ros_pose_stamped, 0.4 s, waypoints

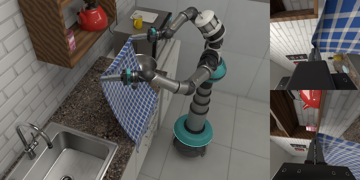R 493 281 1396, 83 56 2, 1 1 -100, 2. L 495 690 1393, 89 46 0, 0 -1 -100, 2. Camera 8 1523 2241, 25 -67 -70, -93 -36 0
right_pose: {position: {x: 0.4926, y: 0.2810, z: 1.3956}, orientation: {x: -0.620, y: 0.328, z: -0.333, w: 0.630}}
right_gripper: {position: 0.0019}
left_pose: {position: {x: 0.4951, y: 0.6900, z: 1.3928}, orientation: {x: -0.606, y: 0.367, z: -0.371, w: 0.601}}
left_gripper: {position: 0.0018}

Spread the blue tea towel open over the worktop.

right_pose: {position: {x: 0.4538, y: 0.2823, z: 1.4482}, orientation: {x: -0.612, y: 0.316, z: -0.332, w: 0.644}}
right_gripper: {position: 0.0000}
left_pose: {position: {x: 0.4576, y: 0.6919, z: 1.4452}, orientation: {x: -0.596, y: 0.356, z: -0.374, w: 0.615}}
left_gripper: {position: 0.0000}
